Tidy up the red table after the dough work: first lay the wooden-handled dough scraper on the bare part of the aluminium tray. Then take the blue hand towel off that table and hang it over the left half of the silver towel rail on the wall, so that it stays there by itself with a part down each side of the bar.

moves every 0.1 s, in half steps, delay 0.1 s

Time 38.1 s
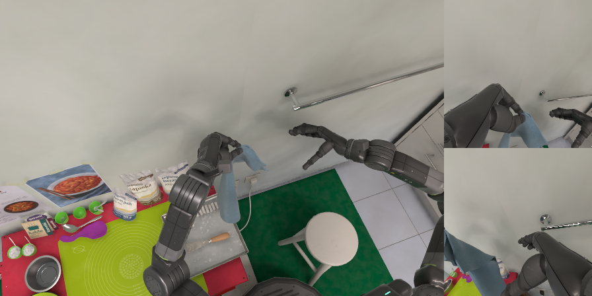C563 R564730364418553480474496596096t515488623i521606624m504606625r487607622l472604602e679734323 L515700351571564531532511406000t516462625i517449626m506455563r490457556l478458551e469740274

hold
hold
hold
hold
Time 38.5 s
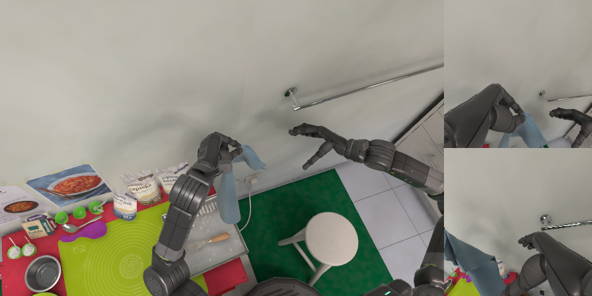C563 R564730364418553480474496596096t515488623i521606624m504606625r487607622l472604602e679734323 L515700351571564531532511406000t516462625i517449626m506455563r490457556l478458551e469740274

hold
R488516500497496508500 L501500496500504500500i509541472
R475532502494492513500 L501500496500510500500
R465548505489488519500 L501502496500518500500
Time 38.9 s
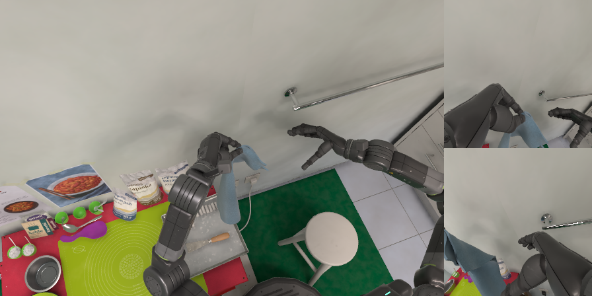C563 R563731364416550478472496596096t515488623i521606624m504606625r487607622l472604602e679735323 L515700350571564530530511405000t516462625i517449626m506455563r490457556l478458551e469740274

R459550506489484521500 L501502494500522500500
R457554505488484523500 L501500492500526500500
R457552505488484523500 L501500492500528500500
R459552506488484523500 L503500492500530500500
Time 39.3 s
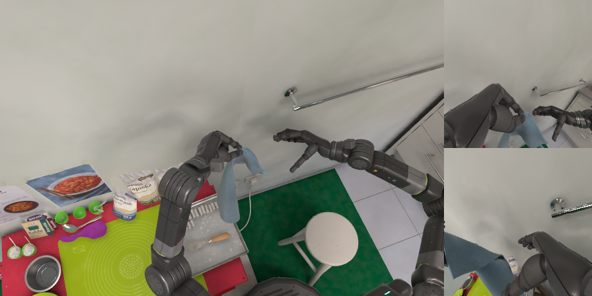C563 R553742366413534464461499592096t515488623i521606624m504606625r487607622l472604602e672747325 L515700349575564516512511401000t516462625i517449626m506455563r490457556l478458551e470739276

R461552506488484523500 L504502490500530500500
R463548504491486521500 L504500490502530500500
R469538503491490517500 L503502492502530500500
R482522501 L505500493500530500500
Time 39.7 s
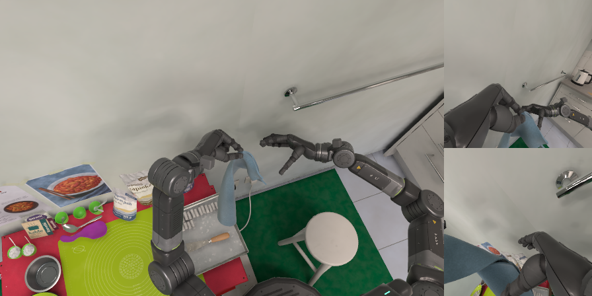C563 R545751367414518453452500588096t515488623i521606624m504606625r487607622l472604602e663761325 L516700347577564500491511401000t516462625i517449626m506455563r490457556l478458551e473738278

R494510499499498504500 L505500491500530500500
L504500490500528500500
L503502492500524500500
L503502494500518500500
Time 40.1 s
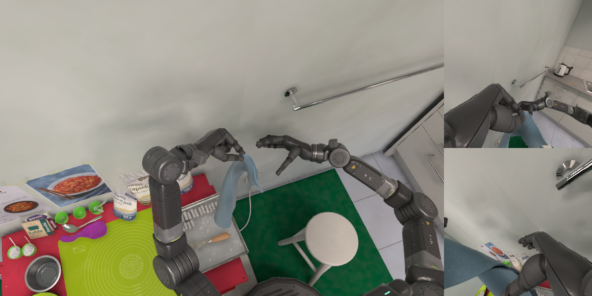C563 R545752367414517452451499587096t515488623i521606624m504606625r487607622l472604602e661763325 L516700346576564487474511404000t516462625i517449626m506455563r490457556l478458551e475735281

L503502496500512500500
L503500496
L501500496
hold
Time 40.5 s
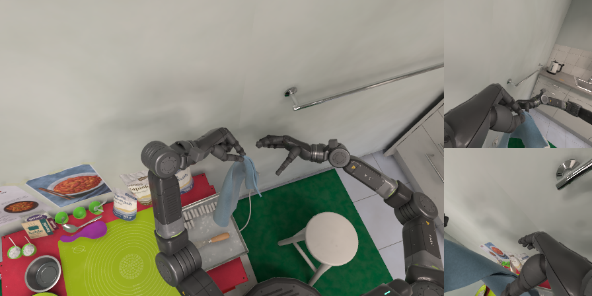C563 R544752367414517452451499587096t515488623i521606624m504606625r487607622l472604602e661763325 L517700345575563481467511406000t516462625i517449626m506455563r490457556l478458551e477733282

hold
hold
hold
hold
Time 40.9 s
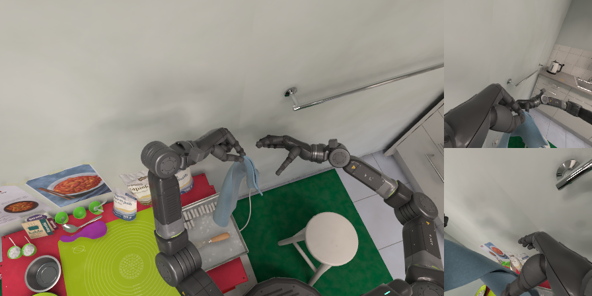C563 R544752367414517452451499587096t515488623i521606624m504606625r487607622l472604602e661763325 L517700345575563481468511406000t516462625i517449626m506455563r490457556l478458551e477734282

hold
hold
hold
hold
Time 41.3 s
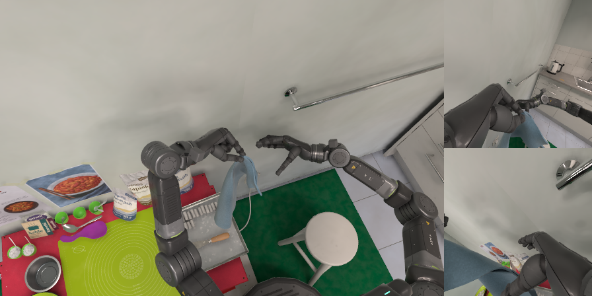C563 R545752367414517452451499587096t515488623i521606624m504606625r487607622l472604602e661763325 L517700345575563481468511406000t516462625i517449626m506455563r490457556l478458551e477734282

hold
hold
hold
hold
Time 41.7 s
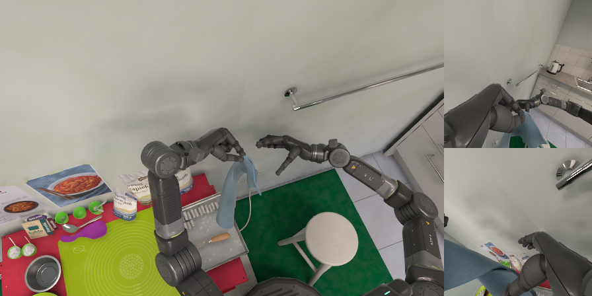C563 R545752367414517452451499587096t515488623i521606624m504606625r487607622l472604602e661763325 L517700345575563481468511406000t516462625i517449626m506455563r490457556l478458551e477734282

hold
hold
hold
hold
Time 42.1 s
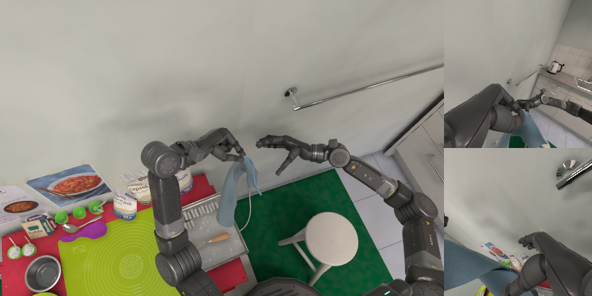C563 R544752367414517452451499587096t515488623i521606624m504606625r487607622l472604602e661763325 L517700345575563481468511406000t516462625i517449626m506455563r490457556l478458551e477734282

hold
hold
hold
hold
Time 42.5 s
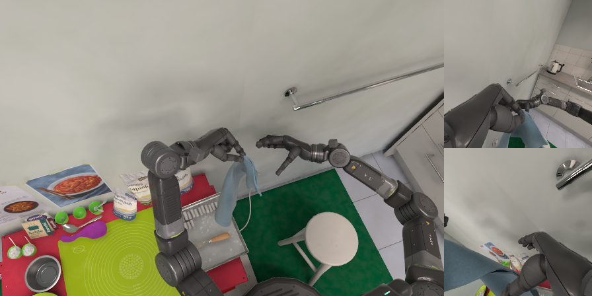C563 R544752367414517452451499587096t515488623i521606624m504606625r487607622l472604602e661763325 L517700345575563481468511406000t516462625i517449626m506455563r490457556l478458551e477734282

hold
hold
hold
hold
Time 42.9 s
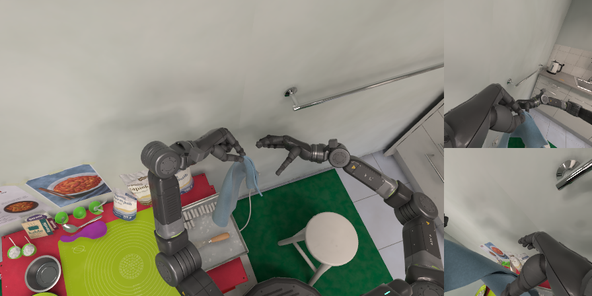C563 R544752367414517452451499587096t515488623i521606624m504606625r487607622l472604602e661763325 L517700345575563481468511406000t516462625i517449626m506455563r490457556l478458551e477734282

hold
hold
hold
Li509541472
hold
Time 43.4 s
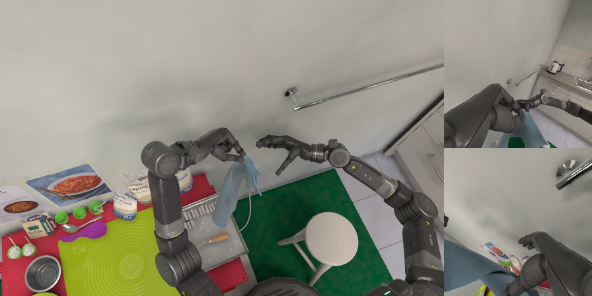C563 R544752367414517452451499587096t515488623i521606624m504606625r487607622l472604602e661763325 L517700345575563481468511406000t516461625i517449626m506455563r490457556l478458551e477734282

hold
hold
hold
hold
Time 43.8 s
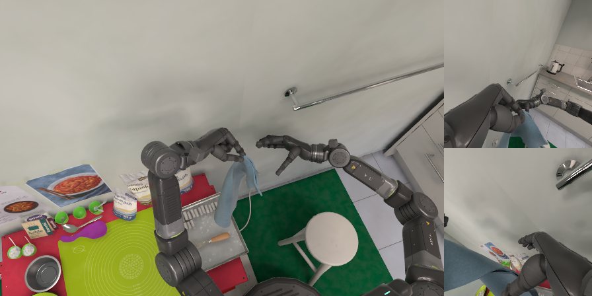C563 R544752367414517452451499587096t515488623i521606624m504606625r487607622l472604602e661763325 L517700345575563481468511406000t516461625i517449626m506455563r490457556l478458551e477734282

hold
hold
hold
hold
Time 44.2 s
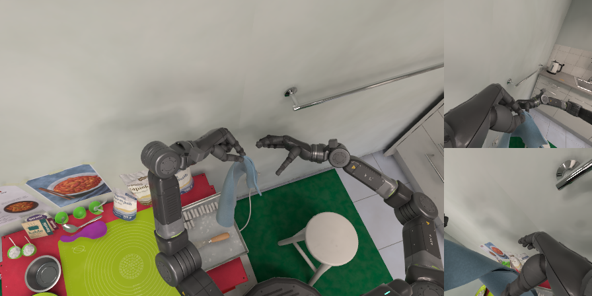C563 R544752367414517452451499587096t515488623i521606624m504606625r487607622l472604602e661763325 L517700345575563481468511406000t516461625i517449626m506455563r490457556l478458551e477734282

hold
hold
hold
hold
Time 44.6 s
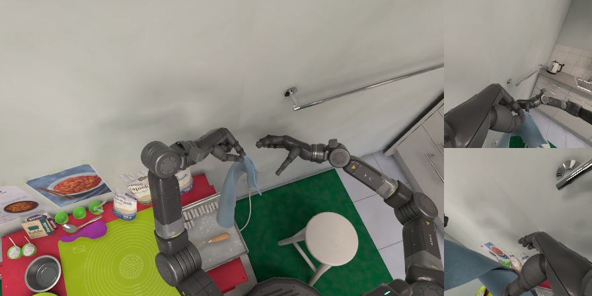C563 R544752367414517452451499587096t515488623i521606624m504606625r487607622l472604602e661763325 L517700345575563481468511406000t516461625i517449626m506455563r490457556l478458551e477734282

hold
hold
hold
hold
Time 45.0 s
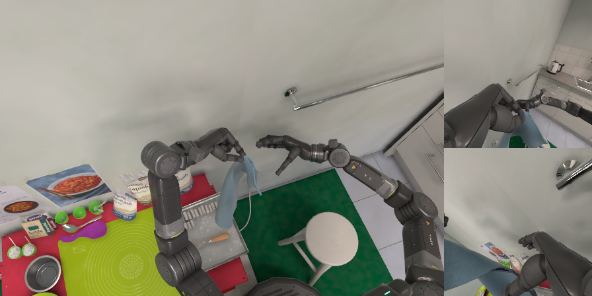C563 R544752367414517452451499587096t515488623i521606624m504606625r487607622l472604602e661763325 L517700345575563481468511406000t516461625i517449626m506455563r490457556l478458551e477734282

hold
hold
hold
hold
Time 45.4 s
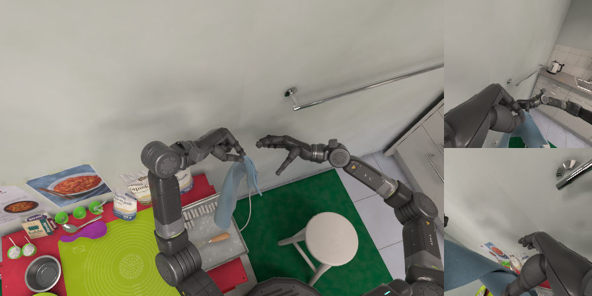C563 R544752367414517452451499587096t515488623i521606624m504606625r487607622l472604602e661763325 L517700345575563481468511406000t516461625i517449626m506455563r490457556l478458551e477734282

hold
hold
hold
hold
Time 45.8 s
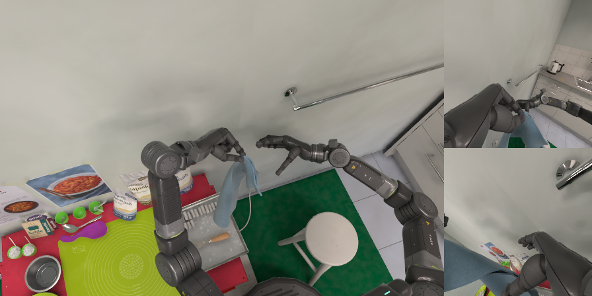C563 R544752367414517452451499587096t515488623i521606624m504606625r487607622l472604602e661763325 L517700345575563481468511406000t516461625i517449626m506455563r490457556l478458551e477734282

hold
hold
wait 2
R486504488
R467508477
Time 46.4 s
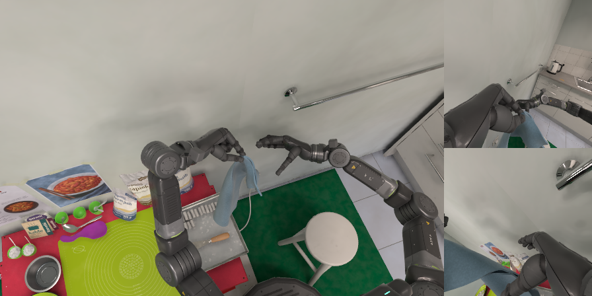C563 R544752367414517452452499587096t515488623i521606624m504606625r487607622l472604602e661763325 L517700345575563481468511406000t516461625i517449626m506455563r490457556l478458551e477734282

R451510466
R443512465500500498500e475482516
R439512460
R437512460
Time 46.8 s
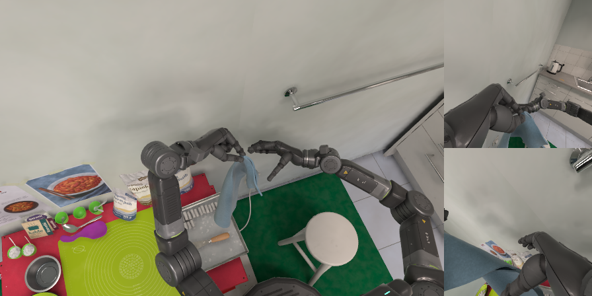C563 R536754361414517452451500587096t515488623i521606624m504606625r487607622l472604602e657762327 L517700345575563481468511406000t516461625i517449626m506455563r490457556l478458551e477734282

R437514460
R439514460
R449512466
R464508474
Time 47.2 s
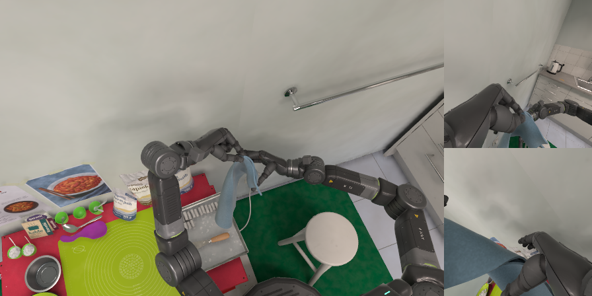C563 R522757353414517452451500587096t515488623i521606624m504606625r487607622l472604602e649757331 L517700345575563481468511406000t516461625i517449626m506455563r490457556l478458551e477734282

R480504485
hold
R500502498
hold
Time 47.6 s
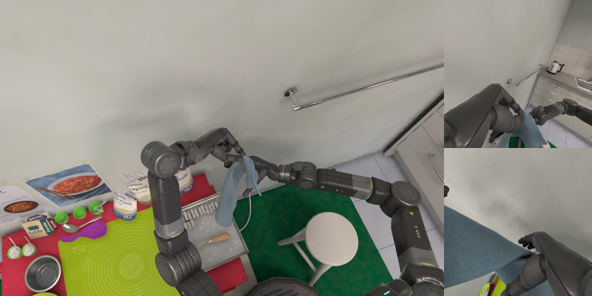C563 R518757350414517452451500587096t515488623i521606624m504606625r487607622l472604602e647756332 L517700345575563481468511406000t516461625i517449626m506455563r490457556l478458551e477734282

hold
hold
hold
hold
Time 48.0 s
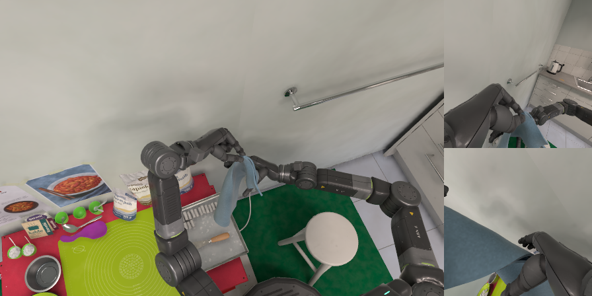C563 R518757350414518452451500587096t515488623i521606624m504606625r487607622l472604602e647756332 L517700345575563481468511406000t516461625i517449626m506455563r490457556l478458551e477734282

hold
hold
hold
hold
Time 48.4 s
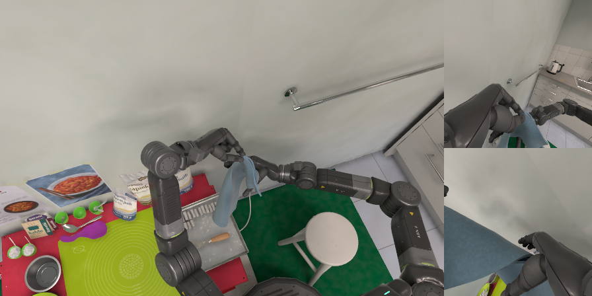C563 R518757350414518452451500587096t515488623i521606624m504606625r487607622l472604602e647756332 L517700345575563481468511406000t516461625i517449626m506455563r490457556l478458551e477734282

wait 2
Rt500501501i500499501m500498500r500498500l500499501
Rt500505501i500495501m500495500r500495500l500497502
Ri500494501m500495500r500495500
Rt500508501i500493501m500495500r500495500l500497501
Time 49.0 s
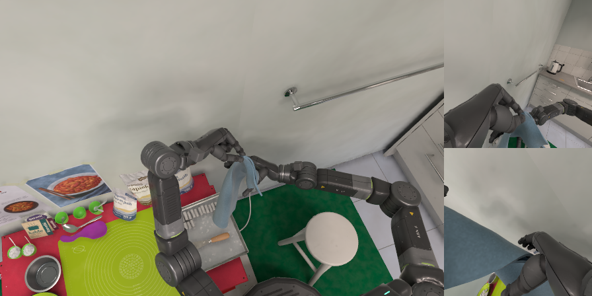C563 R518757350414518452451500587096t515491624i521602625m504603625r488603622l472602603e647756332 L517700345575563481468511406000t516461625i517449626m506455563r490457556l478458551e477734282

Rt500507500i500495500m500495500r500495500l500497502
Rt500506500i500495500m500495500r500495500l500499501
Rt500505500i500496500m500495500r500495500l500501500
Rt500506500i500495500m500495500r500495500l500498501
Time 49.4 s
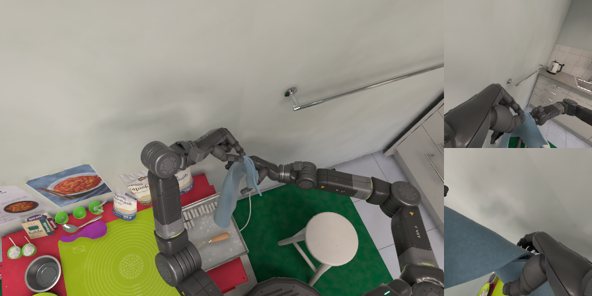C563 R518757350414518452451500587083t515499624i521595625m504597625r488597622l472600605e647756332 L517700345575563481468511406000t516461625i517449626m506455563r490457556l478458551e477734282

Rt500506500i500496500m500495500r500495500l500496502
Rt500506500i500496500m500495500r500495500
Rt500505500i500496500m500495500r500495500l501497501
Rt500505500i500496500m500495500r500495500l501496502
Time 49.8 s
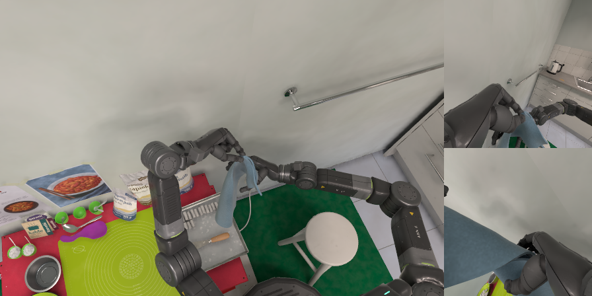C563 R518757350414518452451500587068t515507624i521589626m504590625r488590622l472596607e647756332 L517700345575563481468511406000t516461625i517449626m506455563r490457556l478458551e477734282

Rt500505500i500496500m500495500r500495500
Rt500504500i500496500m500495500r500495500l500495502 Li509541472
Rt500504500i500495500m500495500r500495500l500491501
Rt500504500i500495500m500495500r500495500l500493501
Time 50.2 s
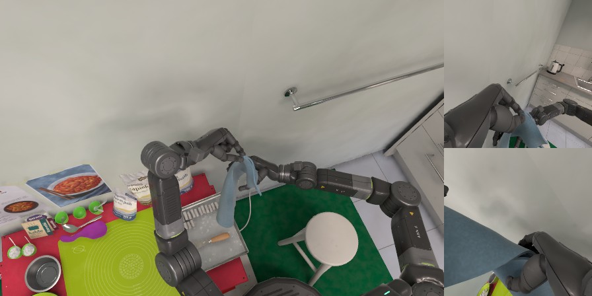C563 R518757350414518452451500587057t515512624i521584626m504584625r488584622l473591609e647756332 L517700345575563481468511406000t516461625i517449626m506455563r490457556l478458551e477734282

Rt500504500i500495500m500495500r500495500l500495500
Rt500503500i500495500m500495500r500495500l500496500
Rt500503500i500495500m500495500r500495500l500495500
Rt500503500i500495500m500495500r500495500l500496500
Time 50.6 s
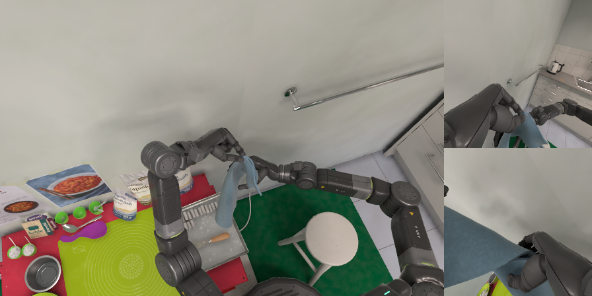C563 R518757350414518452451500587048t515516624i521578626m504578625r488578622l473583609e647756332 L517700345575563481468511406000t516461625i517449626m506455563r490457556l478458551e477734282

Rt500504500i500494500m500495500r500495500l500496500
Rt500504500i500495500m500495500r500495500l500495500
Rt500504500i500494500m500495500r500495500
Rt500504500i500494500m500495500r500495500l500496500
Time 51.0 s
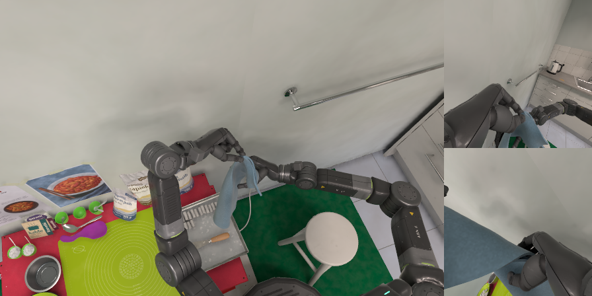C563 R518757350414518452451500587036t515521624i521570626m504571625r488571622l473576609e647756332 L517700345575563481468511406000t516461625i517449626m506455563r490457556l478458551e477734282

Rt500504500i500494500m500495500r500495500l500495500
Rt500504500i500494500m500495500r500495500l500495500
Rt500504500i500494500m500495500r500495500l500495500
Rt500504500i500494500m500495500r500495500l500495500
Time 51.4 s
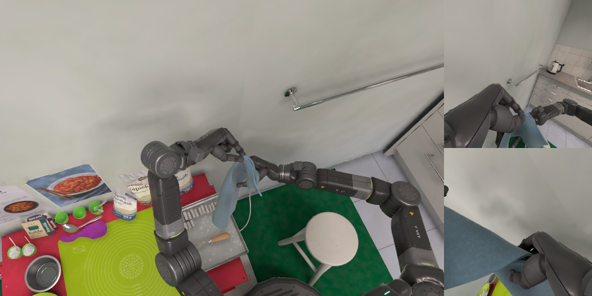C563 R518757350414518452451500587025t515525624i521564626m504566625r488565622l472571609e647756332 L517700345575563481468511406000t516461625i517449626m506455563r490457556l478458551e477734282

Rt500504500i500494500m500495500r500495500l500495500
Rt500505500i500494500m500495500r500495500l500495500
Rt500505500i500494500m500495500r500495500l500495500
Rt499505500i500493500m500495500r500495500l500495500
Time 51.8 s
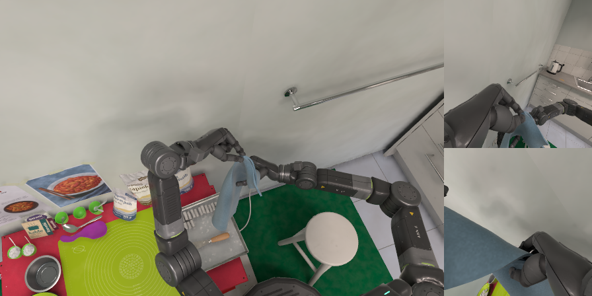C563 R518757350414518452451500587014t516530624i521556626m504559625r488559622l472564609e647756332 L517700345575563481468511406000t516461625i517449626m506455563r490457556l478458551e477734282

Rt499505500i500493499m500495500r500495500l500495500
Rt500505500i500493498m500495500r500495500l500494500
Rt500507499m500494499r500495500l500494500
Rt500503499m500494499r500495500l500494500
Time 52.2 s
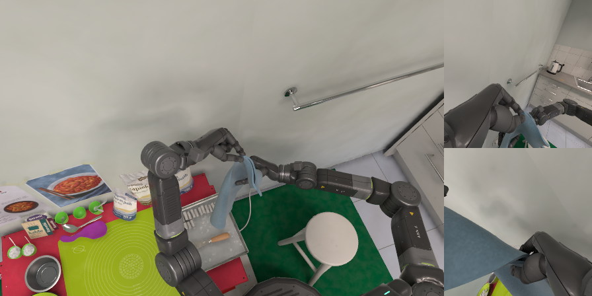C563 R518757350414518452451500587006t515532625i521551626m504554626r488553622l472558609e647756332 L517700345575563481468511406000t516461625i517449626m506455563r490457556l478458551e477734282

Rt500508498m500497499r500496500l501494500
Rt502524492i498487495m500494497l501495500
Rt504538482i497479490m501491494
Rt506545476i497475487m501488493
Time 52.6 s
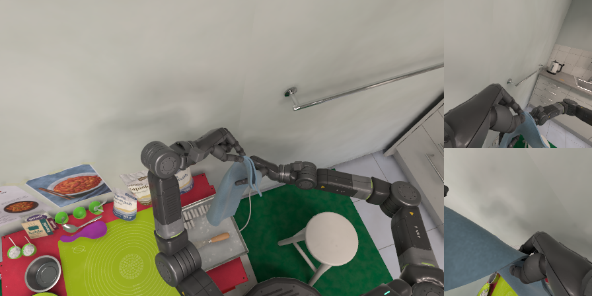C563 R518757350414518452451500587004t515533625i521551626m504552626r488548622l472550610e647756332 L517700345575563481468511406000t516461625i517449626m506455563r490457556l478458551e477734282

Rm501488493
hold
Ri496474487
hold
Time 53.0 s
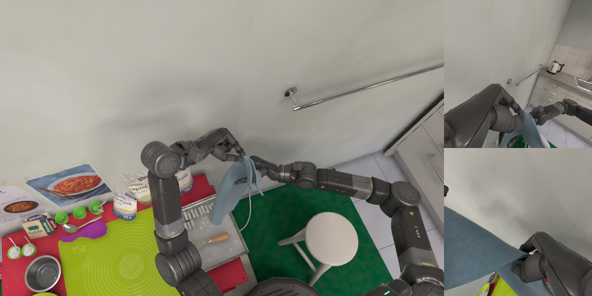C563 R518757350414518452451500587001t517536625i522551626m508552626r488548622l473549609e647756332 L517700345575563481468511406000t516461625i517449626m506455563r490457556l478458551e477734282

hold
hold
hold
hold
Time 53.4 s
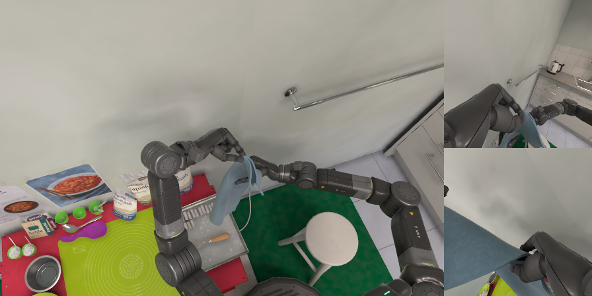C563 R518757350414518452451500587001t517535625i522551626m508552626r488548622l473549609e647756332 L517700345575563481468511406000t516461625i517449626m506455563r490457556l478458551e477734282

hold
hold
hold
hold
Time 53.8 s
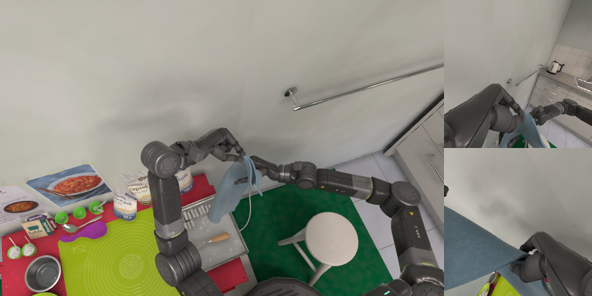C563 R518757350414518452451500587001t517535625i522551626m508552626r488548622l473549609e647756332 L517700345575563481468511406000t516461625i517449626m506455563r490457556l478458551e477734282

hold
hold
hold
R508486501502504502500 L509502491500492500500
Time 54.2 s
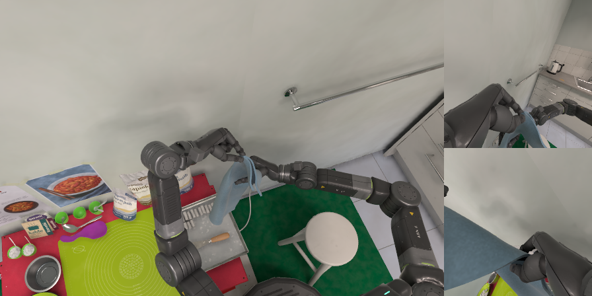C563 R518757350414518452451500587001t517535625i522551626m508552626r488548622l473549609e647756332 L517700345575563481468511406000t516461625i517449626m506455563r490457556l478458551e477734282

R517472507503508505500 L519502485500484500500
R528450512507514507500 L523504479500478500500
R536436518511520510500 L524504477500478500500
R545420523512524514500 L523504479500478500500
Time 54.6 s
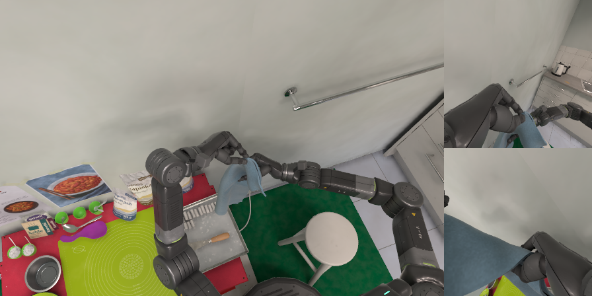C563 R521752352411516457456497590001t517535625i522551626m508552626r488548622l473549609e649758331 L519700343576563488476511403000t516461625i517449626m506455563r490457556l478458551e475737280

R549414526512526516500 L523504479502478500500
R550410528514526516500 L523506481500476500500
R548412528514526514500 L521504479500476500500
R547410525514526514500 L523504479500478500500
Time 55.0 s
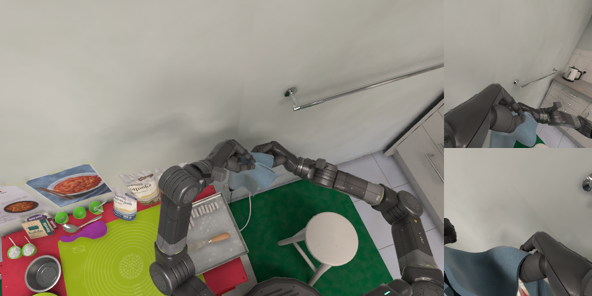C563 R530735358404510474473485595001t517536625i522551626m508552626r488548622l473549609e651766327 L524701340577564501492511401000t516462625i517449626m506455563r490457556l478458551e472742277

R547412525514526516500 L523504479500478500500
R547414525514526516500 L523504481500478500500
R547414525514526516500 L523504479500478500500
R543418525512524514500 L523504479500478500500
